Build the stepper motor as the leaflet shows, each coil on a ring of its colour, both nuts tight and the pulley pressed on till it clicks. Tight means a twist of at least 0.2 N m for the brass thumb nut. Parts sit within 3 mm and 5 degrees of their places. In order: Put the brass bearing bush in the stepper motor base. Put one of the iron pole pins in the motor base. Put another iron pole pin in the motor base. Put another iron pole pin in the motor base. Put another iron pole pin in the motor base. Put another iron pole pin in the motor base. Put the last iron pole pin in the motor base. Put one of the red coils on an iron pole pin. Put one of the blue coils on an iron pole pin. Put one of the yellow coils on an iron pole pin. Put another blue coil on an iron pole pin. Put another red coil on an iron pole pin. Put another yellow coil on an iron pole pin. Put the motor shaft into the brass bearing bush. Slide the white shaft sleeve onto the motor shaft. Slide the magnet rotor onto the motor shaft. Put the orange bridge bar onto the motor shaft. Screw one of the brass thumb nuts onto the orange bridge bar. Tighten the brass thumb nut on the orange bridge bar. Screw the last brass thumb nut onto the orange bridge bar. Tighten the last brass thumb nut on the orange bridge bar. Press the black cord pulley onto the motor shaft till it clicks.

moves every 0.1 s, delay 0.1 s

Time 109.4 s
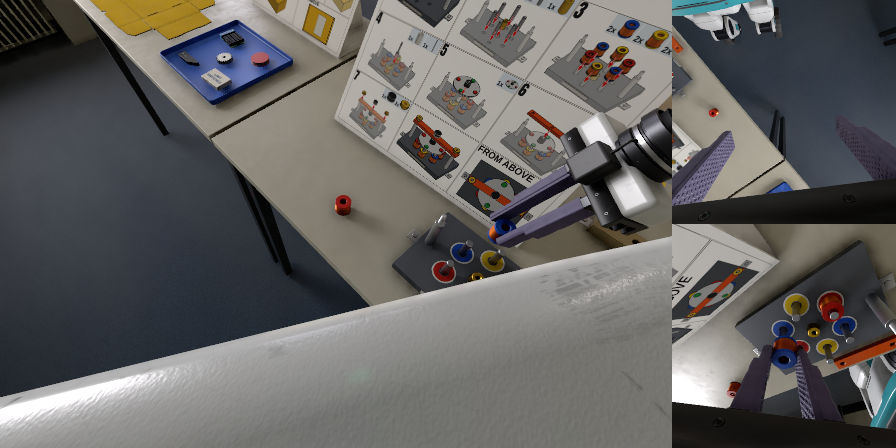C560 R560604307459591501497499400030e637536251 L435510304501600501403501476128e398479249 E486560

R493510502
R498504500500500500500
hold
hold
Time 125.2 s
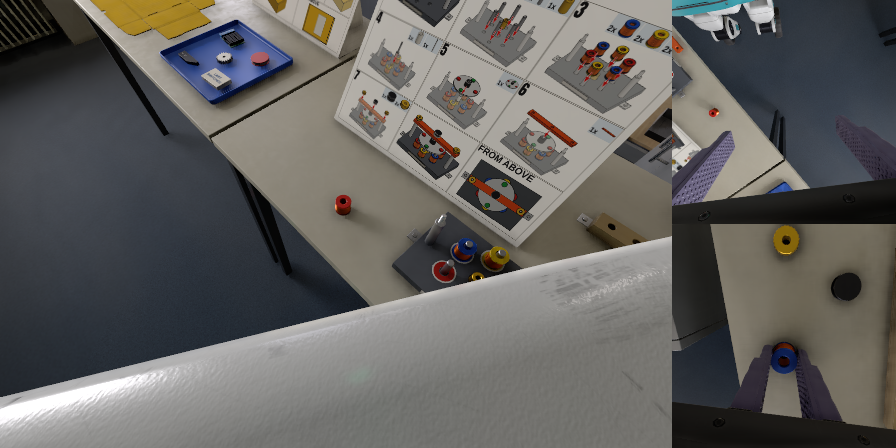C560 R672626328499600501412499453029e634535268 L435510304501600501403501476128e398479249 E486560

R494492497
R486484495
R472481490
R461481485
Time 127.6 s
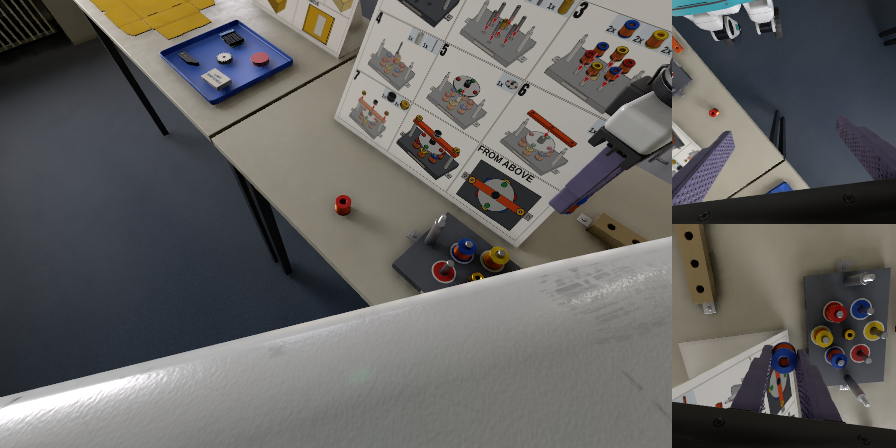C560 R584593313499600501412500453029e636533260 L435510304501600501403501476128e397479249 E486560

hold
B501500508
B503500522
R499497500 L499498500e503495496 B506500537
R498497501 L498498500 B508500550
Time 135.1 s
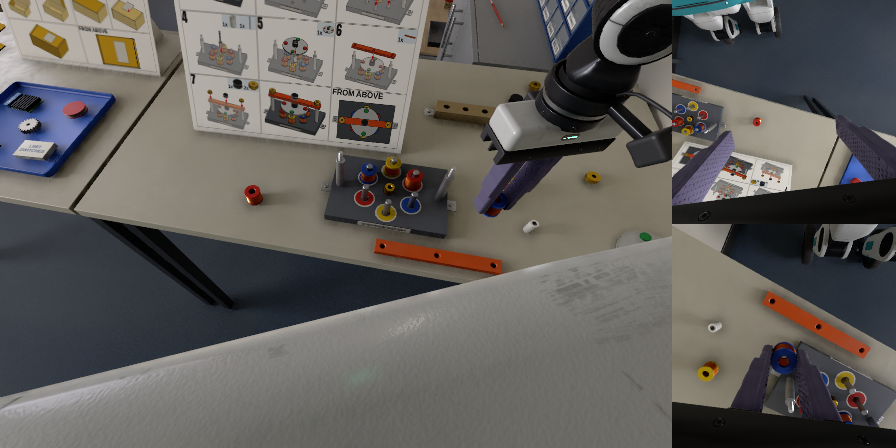C560 R558599316500600501401500489029e626534286 L435510305501600501403501476128e398478249 E486560

R467515523500518501500
R470514526501517500500
R473514525501516500500
R479512520501513501500
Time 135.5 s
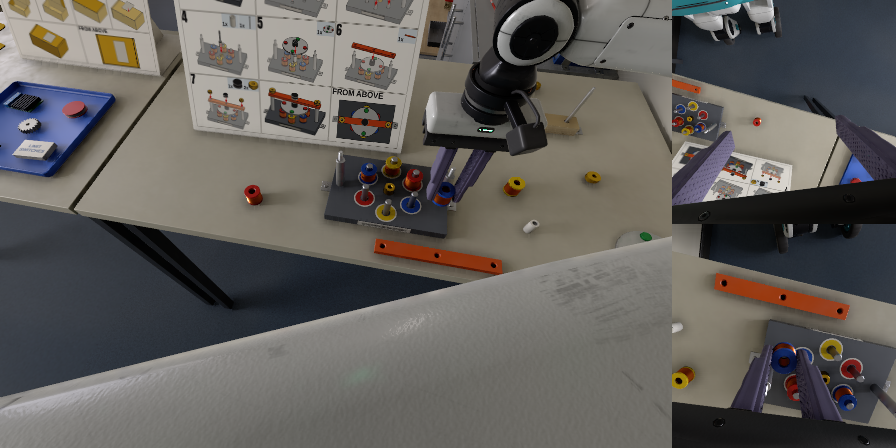C560 R543606326500600500401500515029e613536301 L435510305501600501403501476128e398478249 E486560

R485510514501509501500
R492505507
R498501502500501500500
hold
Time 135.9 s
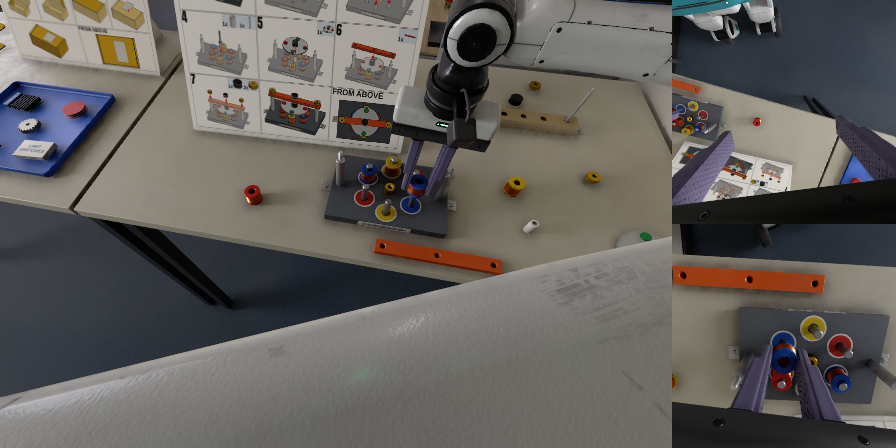C560 R536610333500600501404499529029e607539306 L435510305501600501403501476128e398478249 E486560

hold
hold
R501502500
R502503501
R502504501
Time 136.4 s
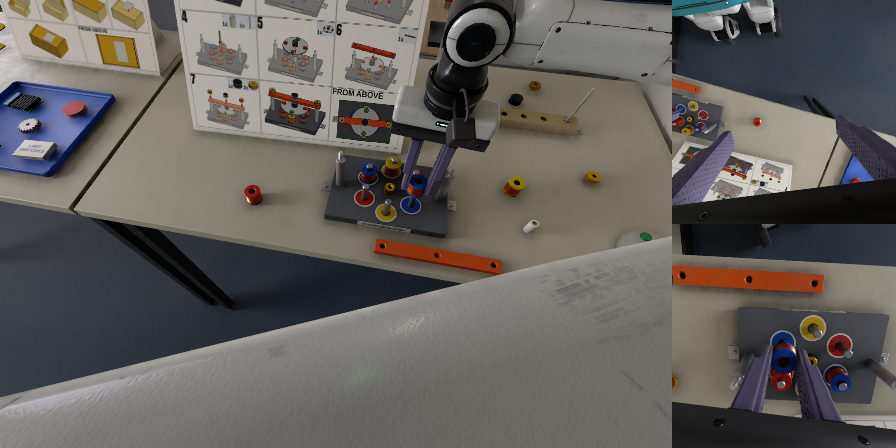C560 R536610333500600501404499529029e607539306 L435510305501600501403501476128e398478249 E486560

R501504500
R500504500
R500504500
R500504500
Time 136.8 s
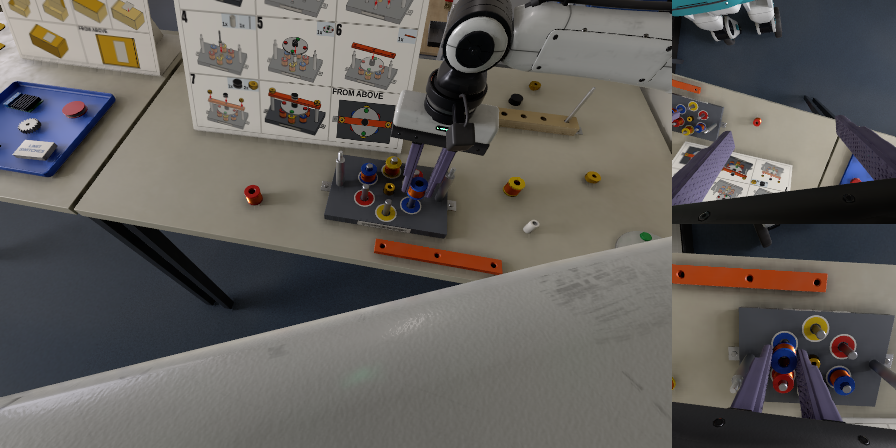C560 R537612333500600501404500529029e607540306 L435510305501600501403501476128e398478249 E486560

R499504500
R500504500
R500504500
hold
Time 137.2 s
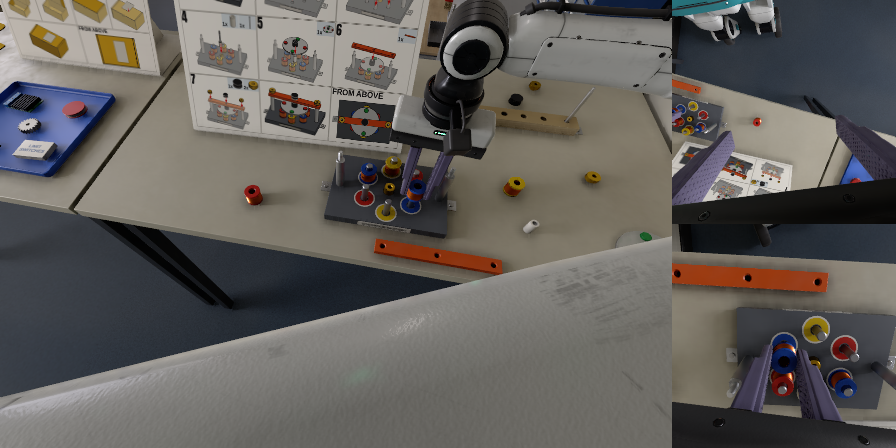C560 R537614333500600501404500529029e607540306 L435510305501600501403501476128e398478249 E486560

hold
hold
R500509500
R500517500
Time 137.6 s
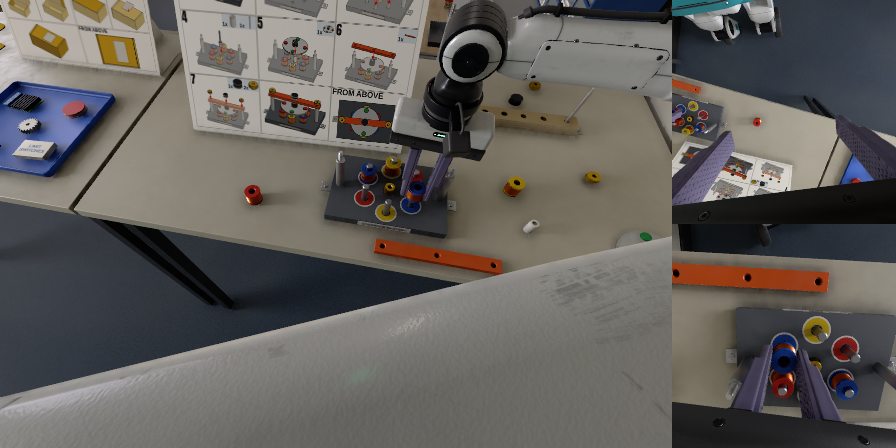C560 R537615333500600501404499529029e607541306 L435510305501600501403501476128e398478249 E486560

R500517500
R500511501501500500515
R500505501501500500512
hold
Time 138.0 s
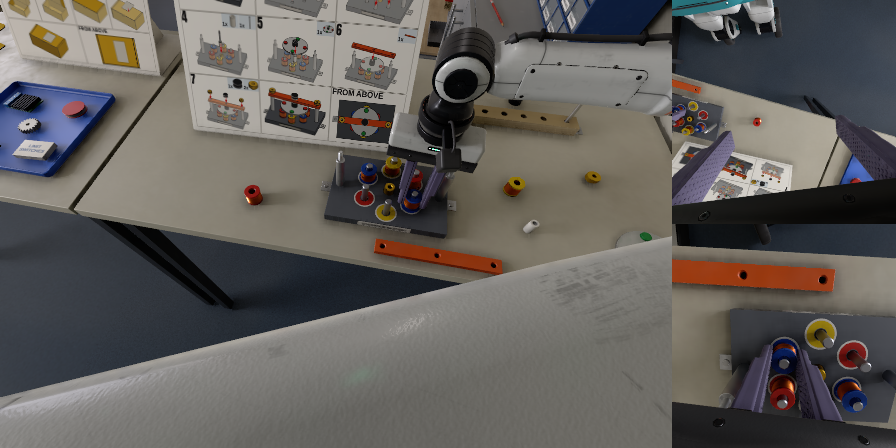C560 R537621333500600501404500529029e606543306 L435510305501600501403501476128e398478249 E486560

hold
hold
hold
R500498500
R501489499
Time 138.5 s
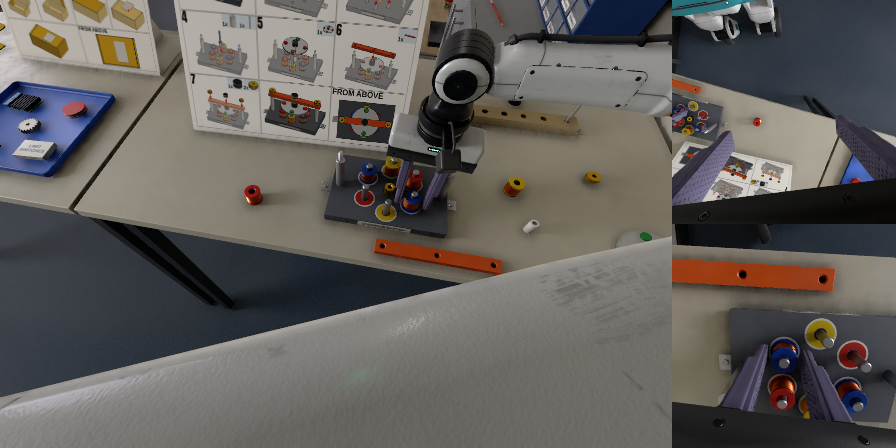C560 R537621333500600501404499529041e606544306 L435510305501600501403501476128e398478249 E486560

R499478499e501488501
R491470501500499500500
R479469502499499500507
R464480503499498499500
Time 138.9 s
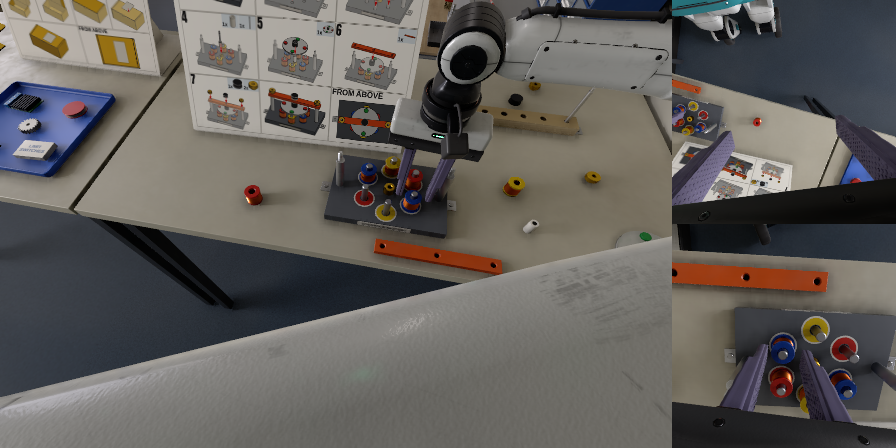C560 R535613333499600502404499528041e606540307 L435510305501600501403501476128e398478249 E486560

R452493504500497499500
R448502504500498500500
R449507503500498501500
R450508503501497501500e454503513
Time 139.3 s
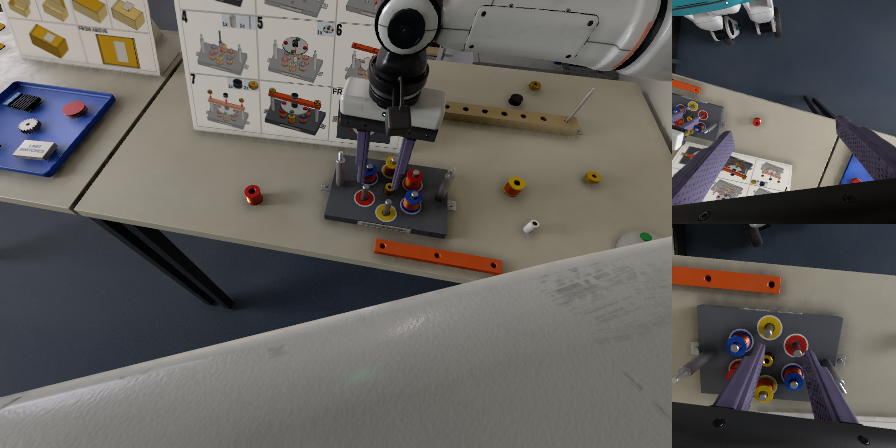C560 R516608335500600501403500526048e589539316 L435510305501600501403501476128e398478249 E486560

R450508504501497500500e451501511
R449507504500498500500e451503507
R449507504500498501500e451504503
R449507505501497501500
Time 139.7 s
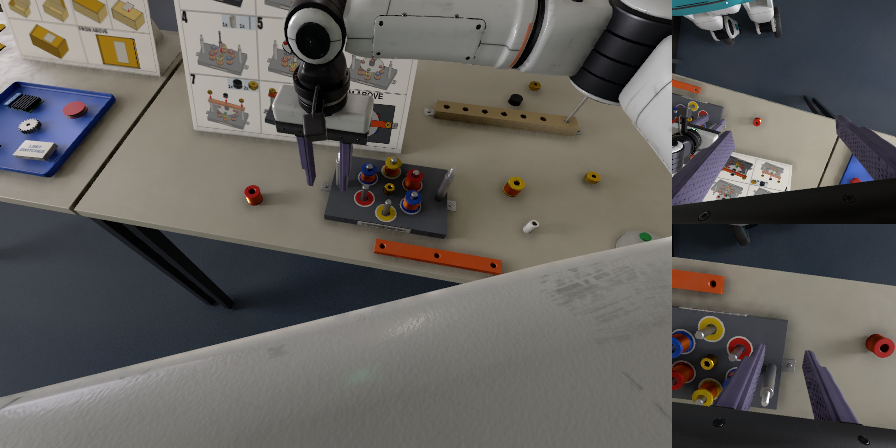C560 R494612337501600500402501522048e567541321 L435510305500600501403501476128e398478249 E486560

R450508505501497501500
R450509504501498501500
R453509504501498501500
R463508503501498501500
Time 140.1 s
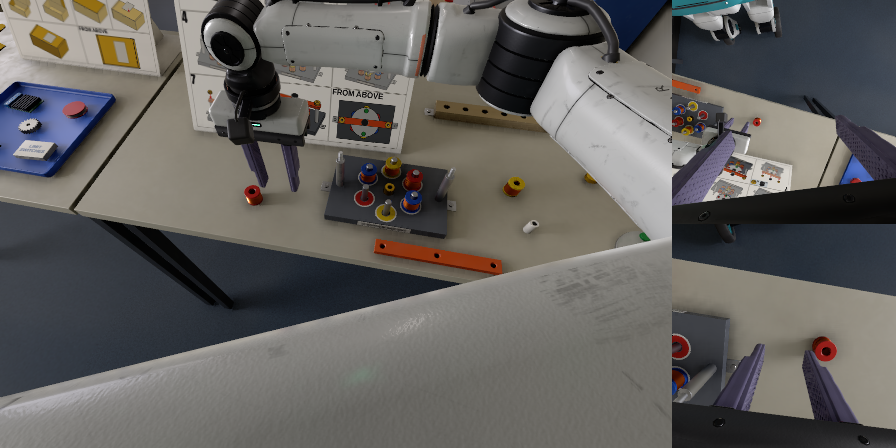C560 R472615338501600500402501518048e544543319 L435510305500600501403501476128e398478249 E486560

R475506503
R488504503
hold
hold
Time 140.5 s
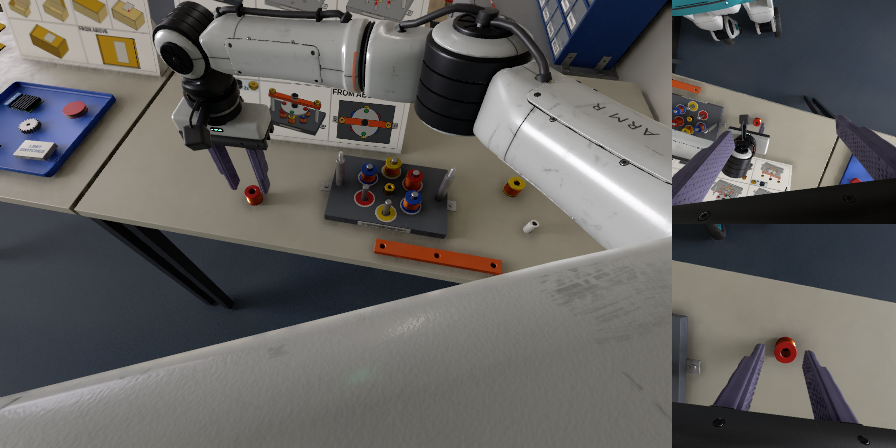C560 R460618339500600501401500517048e531544315 L435510305501600501403501476128e398478249 E486560

R500500500
R500502500
R499511500
R499520501
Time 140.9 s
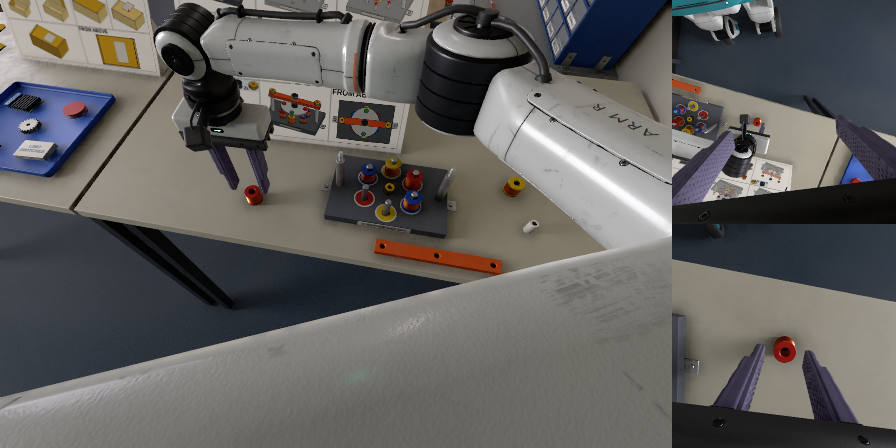C560 R460618340500600501401500517048e531545315 L435510305501600501403501476128e398478249 E486560

R500520501
R500514500e498504498
R500507500
hold
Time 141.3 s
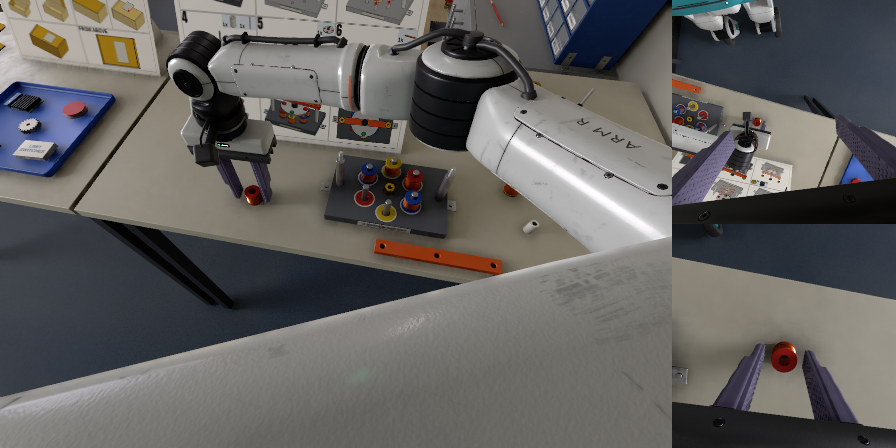C560 R460626340500600501401500517048e530548314 L435510305501600501403501476128e398479249 E486560

hold
R500500500500500500460
R500500500500500500460
R500500500500500500460
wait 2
R500500500500500500468
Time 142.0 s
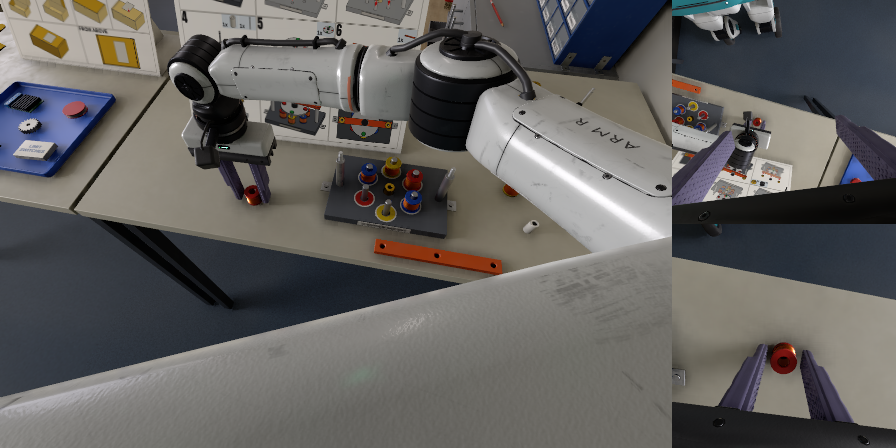C560 R460626340500600501401500517031e530548314 L435510305501600501403501476128e398478249 E486560

R501499500
R506493498500499500500
R514486495
R526483489500498500500
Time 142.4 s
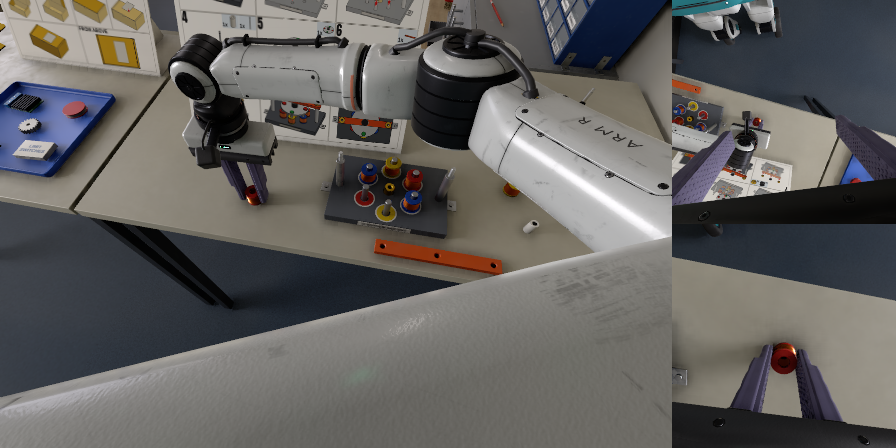C560 R461625339500600501401500516030e531548315 L435510305501600501403501476128e398478249 E486560

R537483485499497500500
R542484485499497500500e546489512
R543484487499497499500e545489507
R545484491499497499500e545492504
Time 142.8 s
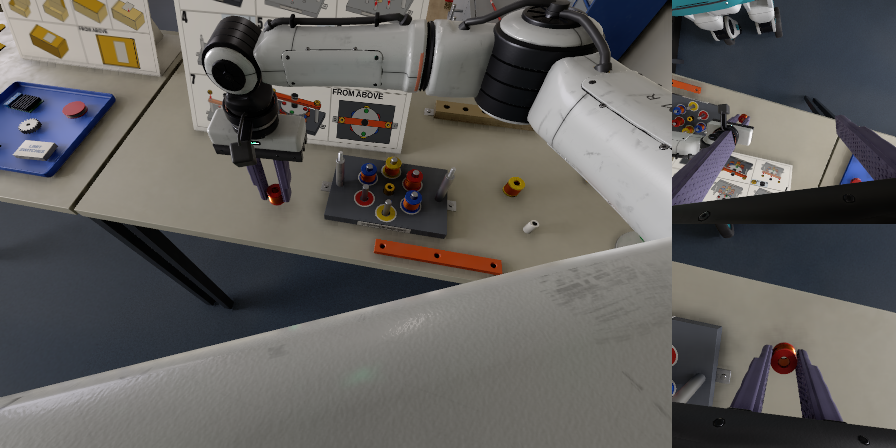C560 R475618334499600502401499512030e549544320 L435510305501600501403501476128e398479249 E486560

R547483496499497499500e545491501
R547483502499497499500e545491498
R547485507499497499500e543491495
R546489511499497499500
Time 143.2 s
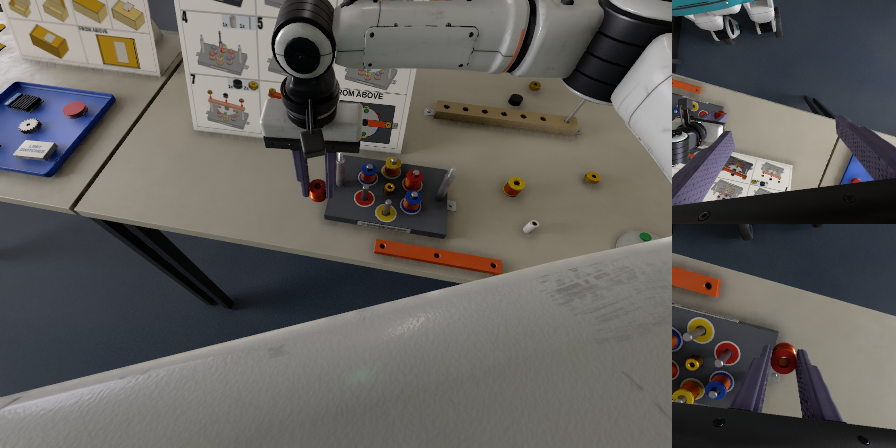C560 R495611332499600502400499508030e570540321 L435510305501600501403501476128e398479249 E486560

R542494512499497499500
R530503509
R517510505500499500500
R507509503
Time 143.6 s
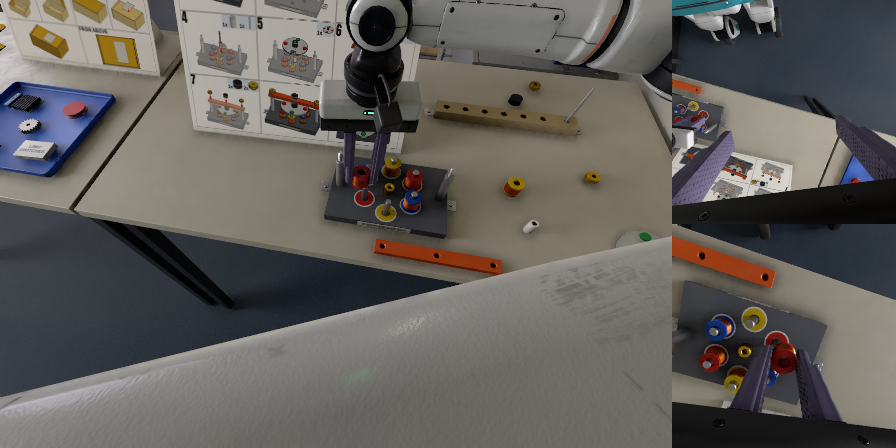C560 R513608336499600501400499504030e585539317 L435510305501600501403501476128e398479249 E486560

hold
R500500500
hold
R500500500
R500501501
